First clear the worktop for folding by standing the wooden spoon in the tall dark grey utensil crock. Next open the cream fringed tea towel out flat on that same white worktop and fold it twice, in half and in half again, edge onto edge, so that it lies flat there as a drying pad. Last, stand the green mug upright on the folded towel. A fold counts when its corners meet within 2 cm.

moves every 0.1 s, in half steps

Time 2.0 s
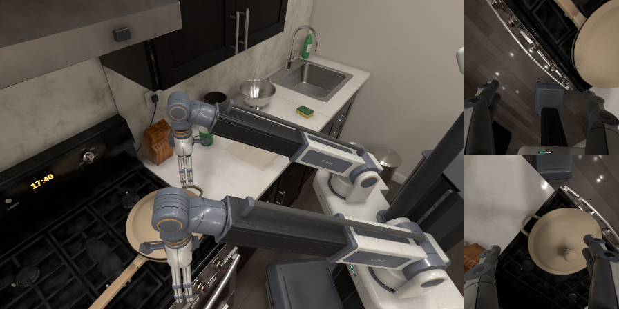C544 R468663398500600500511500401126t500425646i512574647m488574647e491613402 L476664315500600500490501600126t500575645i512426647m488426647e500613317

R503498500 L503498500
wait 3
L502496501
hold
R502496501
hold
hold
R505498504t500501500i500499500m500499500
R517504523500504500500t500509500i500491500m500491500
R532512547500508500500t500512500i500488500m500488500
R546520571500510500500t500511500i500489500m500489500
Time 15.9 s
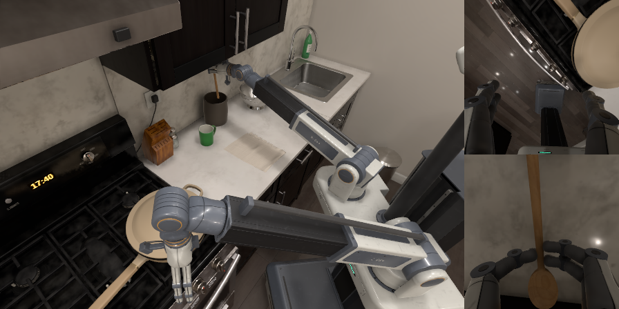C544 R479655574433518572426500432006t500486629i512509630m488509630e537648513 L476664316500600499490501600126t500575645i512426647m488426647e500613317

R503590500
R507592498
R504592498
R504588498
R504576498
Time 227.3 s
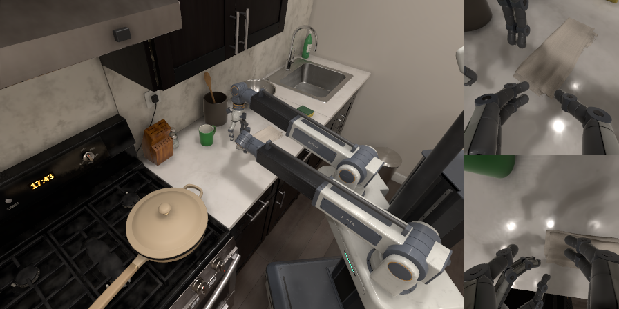C544 R515719511499597477564518575073t500454646i512544647m488544647e534662508 L530727494515576563597500477039t500529645i512473647m488472647e537679437

R538498532 L508500503503500510500
R558498550 L509500505503500512500
R570498559 L509500505505500514500
R581498562 L509500507505500516500
R590500554 L511502509504500518500
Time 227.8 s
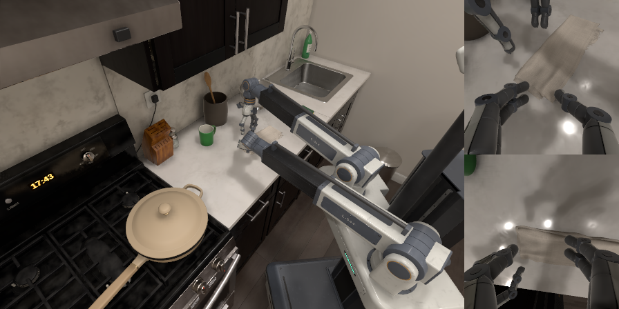C544 R531720526499597477564518575073t500454646i512544647m488544647e546663518 L531728496506576565596513477039t500529645i512473647m488472647e543680437

R597504532 L513504510505500519500
R601508510 L511504509505500519500
R603510488 L511502506505500519500
R602512476 L509502507504500518500
R597512469 L511502509505500516500
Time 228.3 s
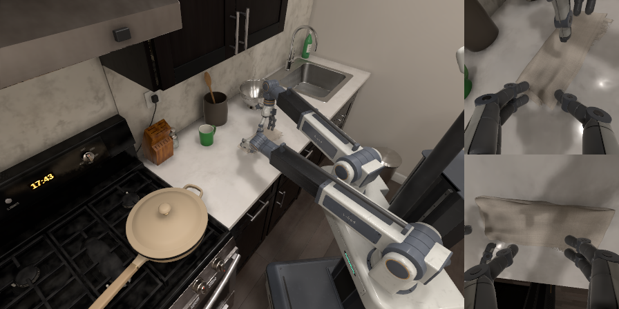C544 R557723526499597478564518575073t500454646i512544647m488544647e568665519 L534730499494573568593529477039t500529645i512473647m488472647e552683437

R592510470 L508502506505500514500
R575508475 L508500503504500511500
R556506480 L508500503503500510500
R530502490
R511500496
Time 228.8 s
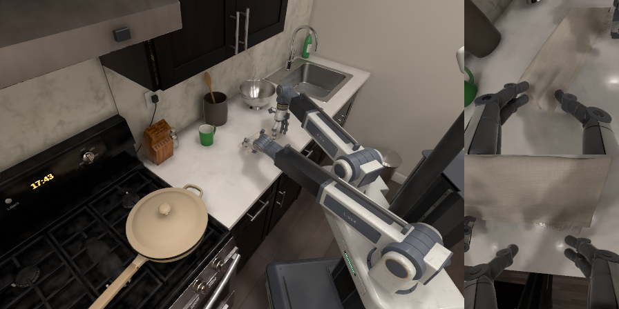C544 R572725521499597478564518575073t500454646i512544647m488544647e583668512 L535730501488571570590537478039t500529645i512473647m488472647e557685437

hold
hold
R498506496 L501502498
R495514494 L501506498
R495520494 L500508500
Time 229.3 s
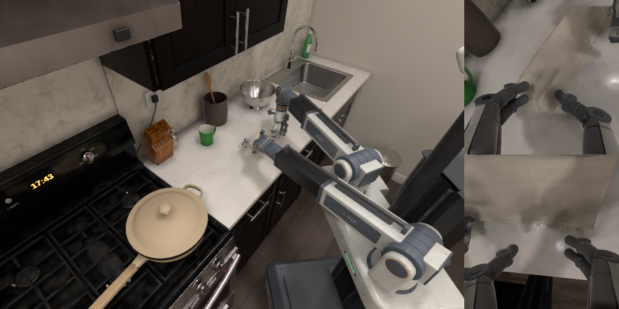C544 R571728521500597478564518575073t500454646i512544647m488544647e583669512 L535731501488571570590537478039t500529645i512473647m488472647e557685437

R494520495 L498508499
R495520496 L500508497
R498518496 L501508498
R500510497 L501504498
R501502498
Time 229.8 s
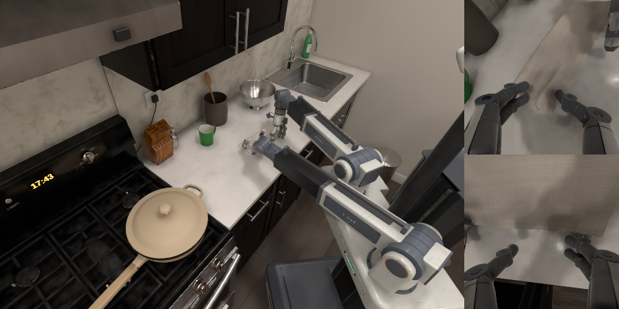C544 R570732520499597478564518575073t500454646i512544647m488544647e582673511 L535734501488571570590537478039t500529645i512473647m488472647e557687437

hold
hold
L501498498
L501502498
L501504498
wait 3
L500502497t500501501
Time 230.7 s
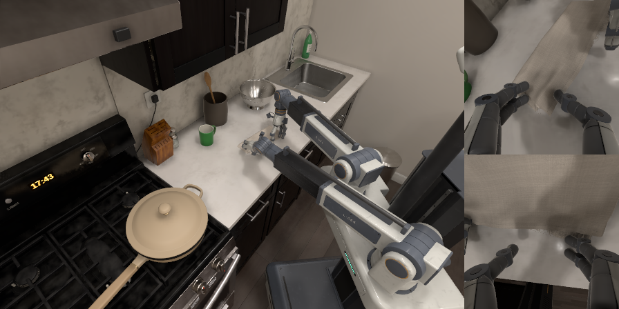C544 R570732520499597478564518575073t500454646i512544647m488544647e582673511 L535734501488571570590537478038t500528645i512473647m488472647e557688437

R500502497
R500504497 L498504499
L498504499t500502501
R501500498
hold
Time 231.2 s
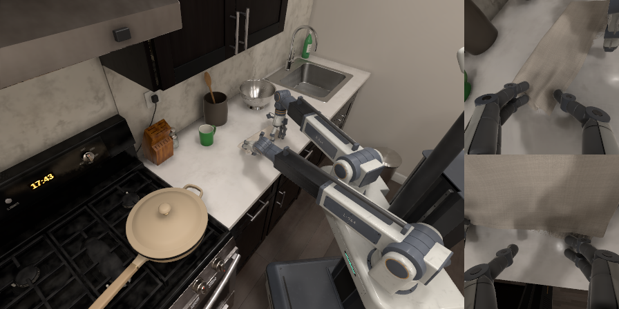C544 R570733520499598478564517575073t500454646i512544647m488544647e582674511 L535734501488571570590537478037t500527645i512473647m488472647e557688437

Lt500503501
R500500497
Ri500501500
R501500498 Lt500504501
R506500502 L498502499
R509502505
R511502506 Lt500504501
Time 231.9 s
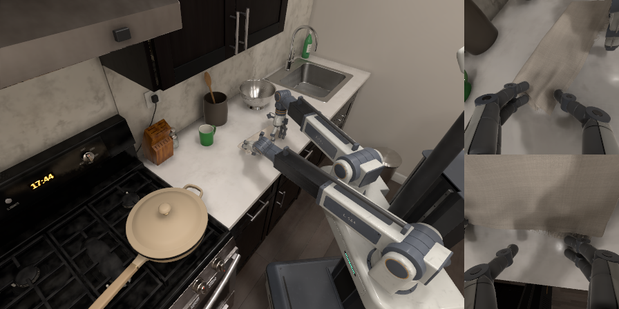C544 R571733521499598478564517575072t500454646i512542646m488544647e582674512 L535734501488571570590537478038t500528645i512473647m488472647e556688437

R511502506
R511502506i500504500 Lt500504501
R511502506i500505500
R511502506i500506500
R509502505
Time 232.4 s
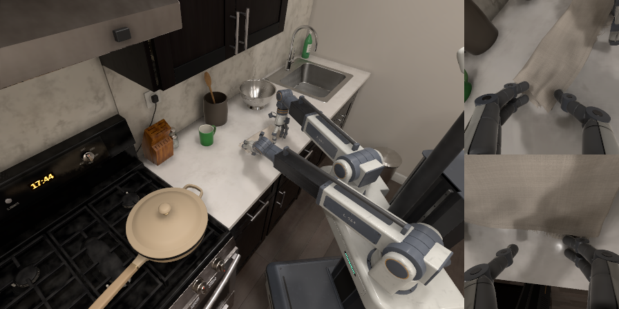C544 R573733523499598478564517575071t500454646i512541646m488544647e584674513 L535734501488571570590537478038t500528646i512473647m488472647e556688437

Ri500507501
Ri500508501
Lt500505501
Ri500509501
hold
Ri500509501 L501498498
Ri500509501 L501490498
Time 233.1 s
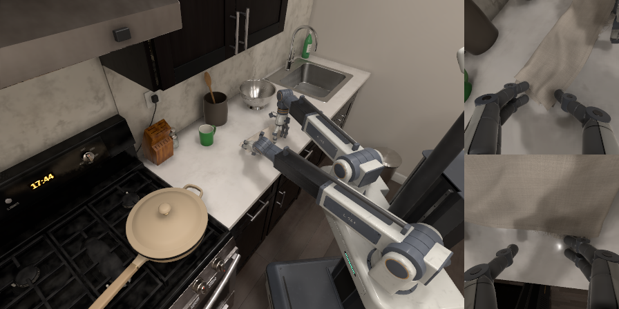C544 R574733523500598478564517575072t500454646i512542646m488544647e585674513 L535734501488571570590537478039t500529646i512473647m488472647e556688437

Ri500510501 L501482498t500504500
L500476500t500500499
L501480498t500497499
Ri500510500
Lt500497500
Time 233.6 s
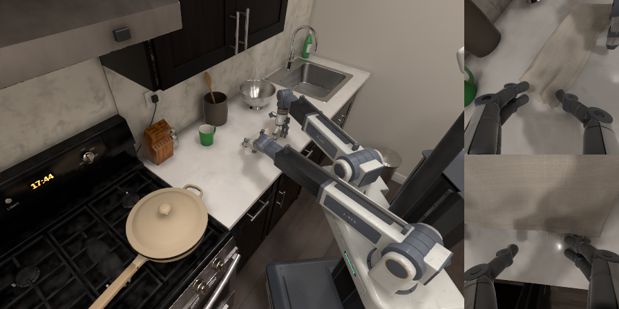C544 R574733523500598479564517575072t500454646i512544647m488544647e585674513 L535730500488571570590537478041t500530645i512473647m488472647e557685437

hold
hold
L493498492
L488502483
L488508483
Ri500508500 L493512489
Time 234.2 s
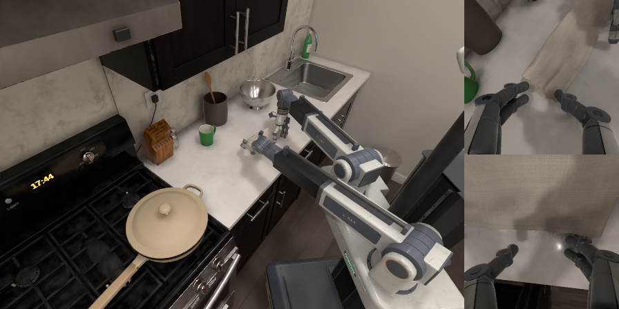C544 R574733523500598479564517575073t500454646i512545646m488544647e585674513 L533731498488571570590537478039t500528645i512473647m488472647e555685435

L496510495
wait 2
Ri500507501
hold
L501500498
hold
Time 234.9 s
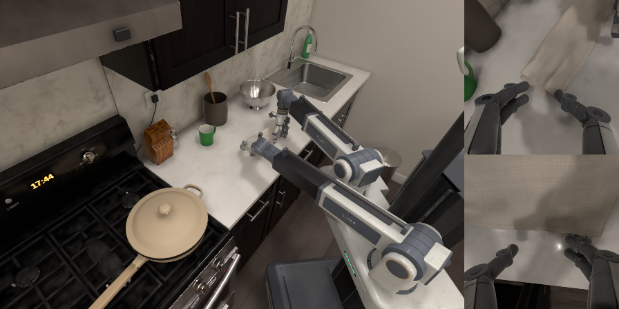C544 R574733523500598479564517575073t500454646i512545647m488544647e585674513 L533733498488571570590537478039t500528645i512473647m488472647e555687435

Ri500507500 L501500498
L501500498
Ri500506500 L501502498
hold
hold
L500500500
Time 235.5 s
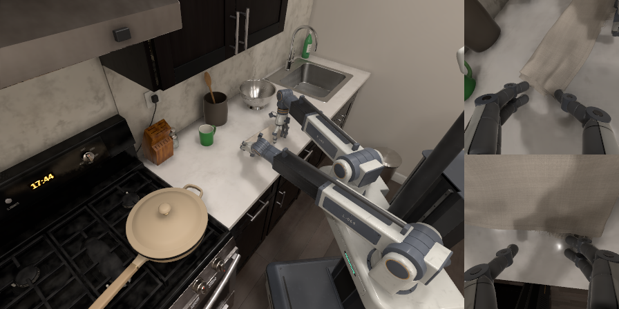C544 R574733523500598479564517575073t500454646i512545646m488544647e585674513 L533734498488571570590537478039t500528645i512473647m488472647e555688435

hold
hold
Ri500506501
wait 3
Ri500505501 L500500497
L500502497
hold
Lt500501500
Ri500505500
L501502498
hold
Lt500502501
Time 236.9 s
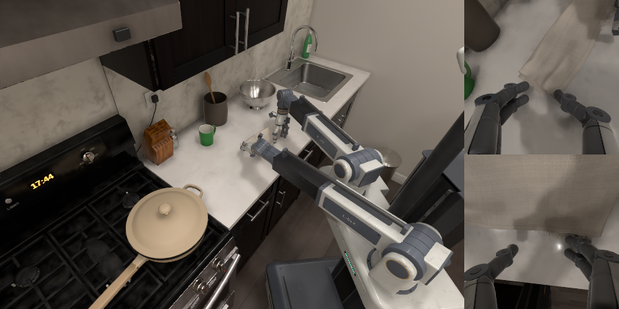C544 R574733523500598479564517575073t500454646i512545646m488544647e585674513 L533734498488571570590537478038t500527645i512473647m488472647e555688435

L498502499
Lt500503501
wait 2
R503502500 Lt500503501
R504502501
Lt500504501
R506504502
R508502503 L501502498
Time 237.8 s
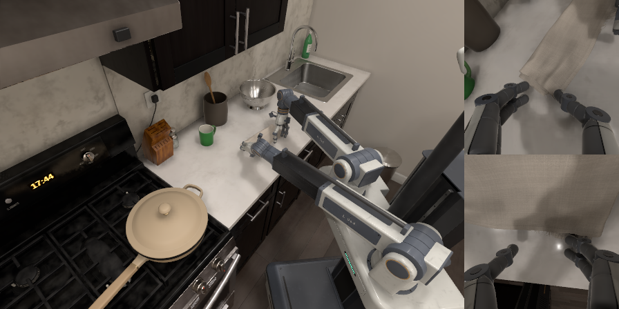C544 R574733524500598478564517575073t500454646i512544646m488544647e585674514 L533734498488571570590537478038t500528645i512473647m488472647e555688435

R508502503
R506502502i500506501
R506504502 Lt500504501
R508504503
R508502503
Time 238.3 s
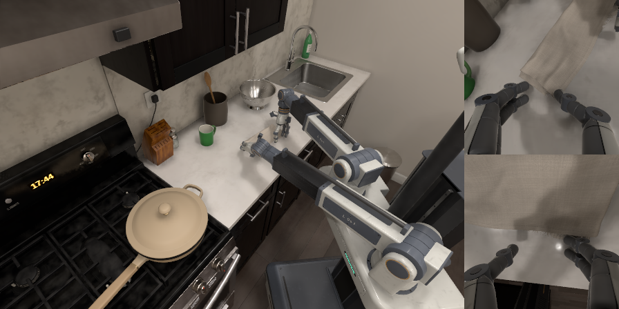C544 R576733525500598478564517575072t500454646i512542647m488544647e586674515 L533734498488571570590537478038t500528645i512473647m488472647e555688435

R508502503i500508501 Lt500505501
R506502502i500509501
R504504501i500509500
hold
R503502500i500510500
R503502500
Ri500510500
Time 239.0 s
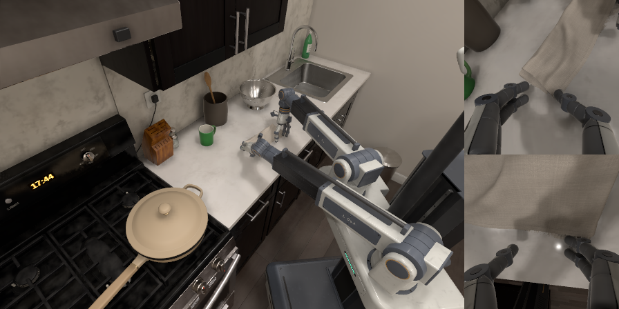C544 R577733525500598478564517575073t500454646i512544647m488544647e587674515 L533734498488571570590537478038t500528645i512473647m488472647e555688435

hold
Lt500506501
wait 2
R503502500 L501502498
R504502501
R506504502
R506502502i500507500 L501502498
R506502502
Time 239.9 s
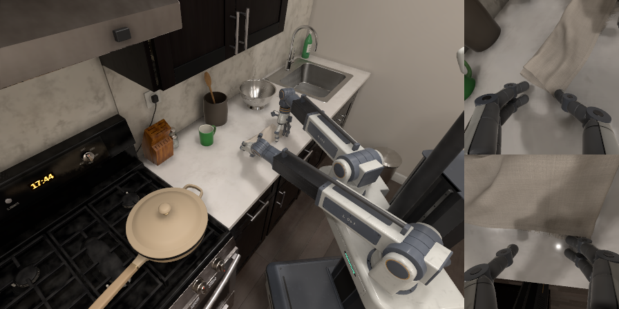C544 R577733526500598478564517575073t500454646i512545646m488544647e587674516 L533734498488571570590537478039t500529645i512473647m488472647e555688435

R506502502
R506504502
R507502501i500506501
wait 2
R503504500
hold
Ri500506500
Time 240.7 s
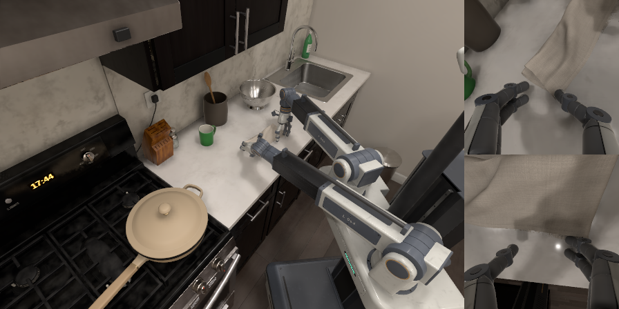C544 R578733527500598479564517575073t500454646i512545647m488544647e588674516 L532734498488571570590537478039t500529645i512473647m488472647e555688435

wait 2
R501494498 L501494498
R501486498 L503488500
R503476500i500504500 L506480502
R501468498i500497500 L510476503t500498500
R501460498i500495500 L515474507t500496499
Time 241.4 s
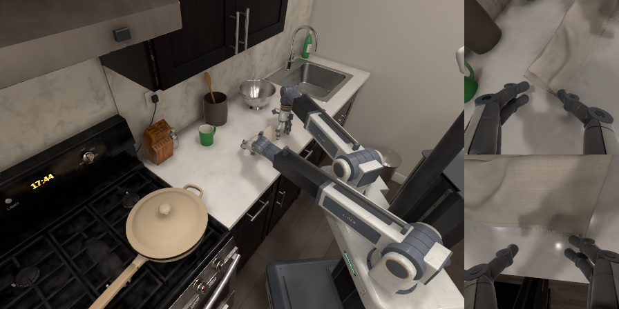C544 R578729527499598478564517575075t500454646i512550647m488544647e588671517 L534731498488571570590537478044t500533646i512473647m488472647e556685435

R501458498i500495500 L515476509t500495499
R501470498 L512484507
Ri500498500
hold
hold
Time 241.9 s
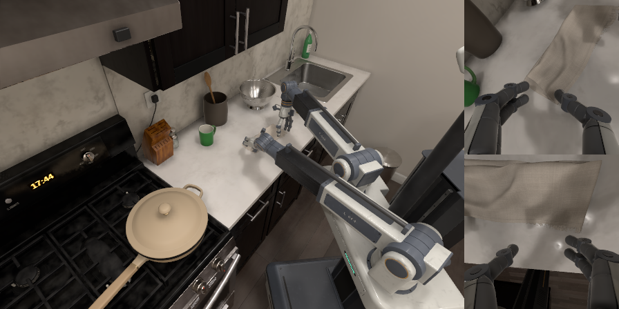C544 R578724527499597478564517575073t500454646i512545647m488544647e588666517 L536728500488571570590537478039t500529645i512473647m488472647e558683436

R478480496502492504500t500491500i500509500m500510500 L493492487
R455460493504484511500t500482500i500518500m500518500 L485488473
R432442490508478516500 L483486464
R419436488509474517500t500490499 L482486461
R407436489511472519500 L477482457
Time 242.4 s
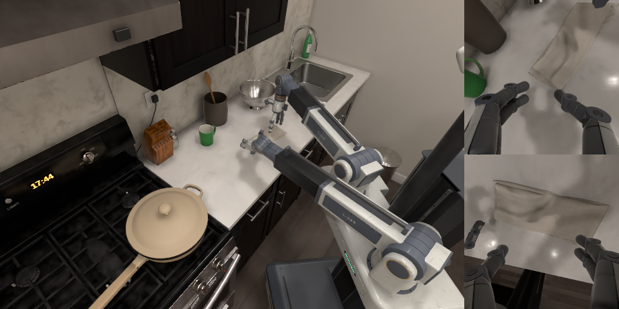C544 R563712525492598483548519586107t500437646i512562647m488561647e581658514 L532726493488571570590537478039t500528645i512473647m488472647e555681431

R400442488510470520500 L474480452
R393458491510470520500 L472482448503500500500
R391472491510472520500 L472484445504500498500
R386482493510474520500 L472484445
R385488492509474517500 L472484445504500495500
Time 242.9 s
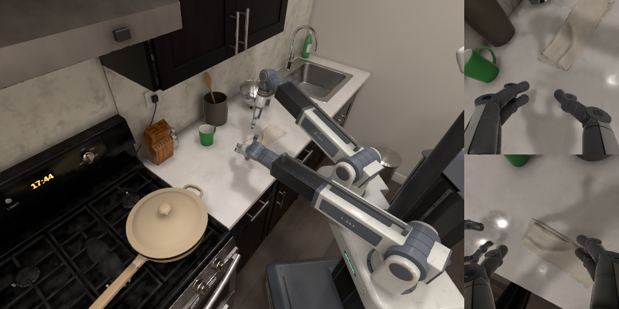C544 R534704523480597487522517596108t500437645i512562647m488562647e563650511 L524722479489569571591537479039t500528645i512473647m488472647e549678419

R385492492509474517500 L472488445506500495500
R385492492510474520500 L471490442506500495500
R386492493510474520500 L473490444506500495500
R386492493509474517500 L474490445506500495500
R386492493509474517500 L473492446506500495500
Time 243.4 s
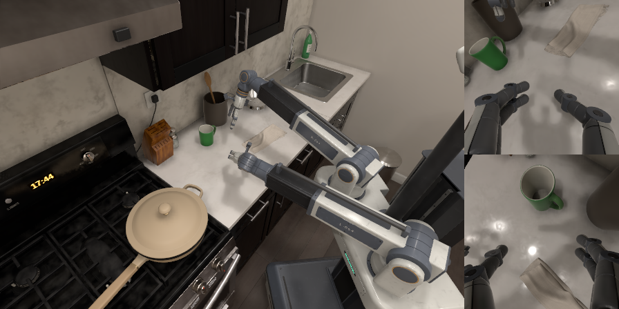C544 R504703521468594489496511599108t500437645i512562647m488562647e542650510 L517719465492566575592533481039t500528645i512473647m488472647e542678405

R386490493510476520500 L475492448506500495500
R389490493510476520500 L477492454506500495500
R395492495509476517500 L482492461506500495500
R412492495507480513500 L484494468505500496500
R435494495504486511500 L486494472
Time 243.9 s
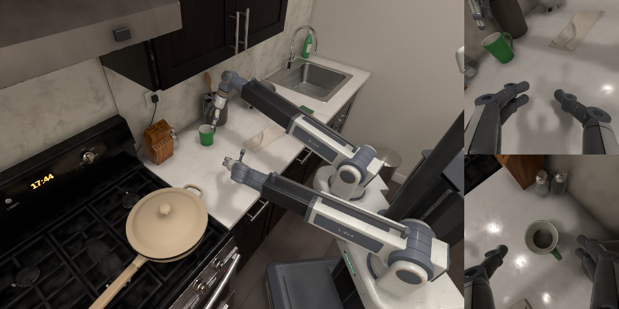C544 R477701520458590488475502597108t500437645i512562647m488562647e523650511 L511718455494562578594531482039t500528645i512473647m488472647e536679394

R466494494504492508500 L493496482501500498500
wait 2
R503496500
hold
L502496497
hold
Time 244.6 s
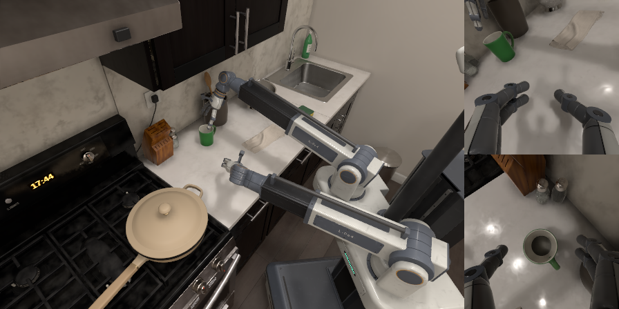C544 R474701520456589488473500596108t500437645i512562647m488562647e520651511 L511718454495562579594530483039t500528645i512473647m488472647e535679392

R504496498 L502494497
hold
hold
hold
R501514496
R501534493
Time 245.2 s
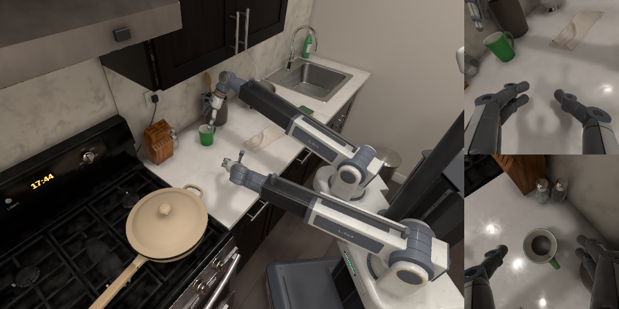C544 R474702520456589488473500596108t500437645i512562647m488562647e520652511 L511718454495562579594530483039t500528645i512473647m488472647e535679392

R502546491
R502548491
R501548493500500500500
R498548493
R496544495
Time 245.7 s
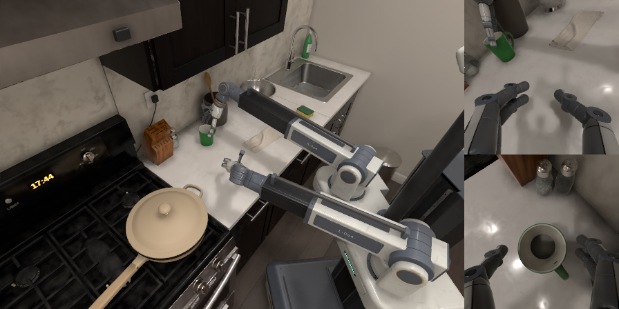C544 R474715518456589487473500596108t500437645i512562647m488562647e520663510 L511718454495562579594530483039t500528645i512473647m488472647e535679392

R498538496
R500522497
hold
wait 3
Rt500507500i500497500m500496500
Rt500508500i500496500
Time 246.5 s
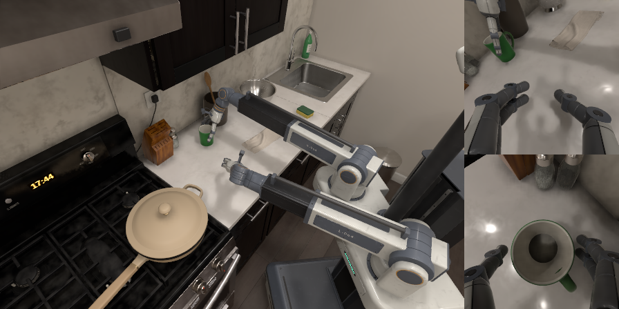C544 R473721518456589488473500596106t500438645i512562647m488561647e519668510 L511718454495562579594530483039t500528645i512473647m488472647e535679392

Rt500506500i500496500m500495500
Ri500496500m500495500
Ri500496500m500495500
Ri500496500m500495500
Rt500502500i500495500m500495500
Rt500503500i500495500m500495500
Rt500503500i500495500m500495500
Rt500503500i500495500m500495500
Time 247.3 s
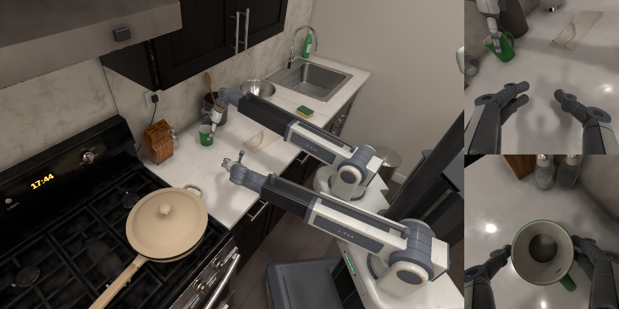C544 R473721518456589488473500596085t500447646i512550647m488548647e519668510 L511718454495562579594530483039t500528645i512473647m488472647e535679392

Rt500503500i500495500m500495500
Rt500503500i500495500m500495500
Rt500504500i500495500m500495500
Rt500504500i500495500m500501500
Rt500504500i500495500m500501500
Rt500504500i500499500m500501500
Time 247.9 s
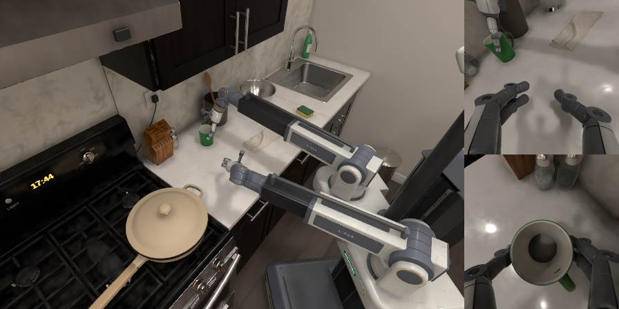C544 R473721518456589488473500596075t500452645i512544647m488546647e519668510 L511718454495562579594530483039t500528645i512473647m488472647e535679392

Ri500501500
Rt500499500i500499500
Rt500512499i500489499m500490499
Rt500526496i500478497m500479498
Rt500536492i500471495m500471496
Rm500473496
Rt500538490i500469494m500470495
hold
Rt500537490
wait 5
R502466497
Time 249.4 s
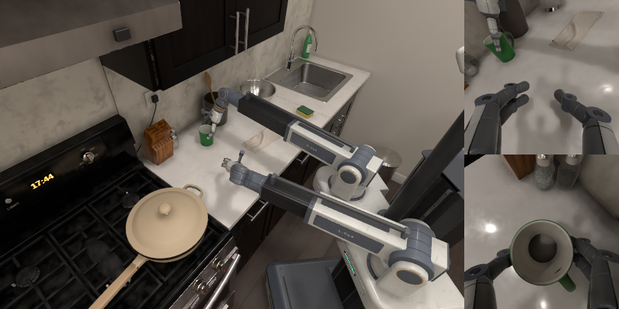C544 R473721518456589488473500596069t500456645i512543646m488543646e519668509 L511718454495562579594530483039t500528645i512473647m488472647e535679392

R508440499
R538430504
R571438509
R597458515 L504498498
R609478516
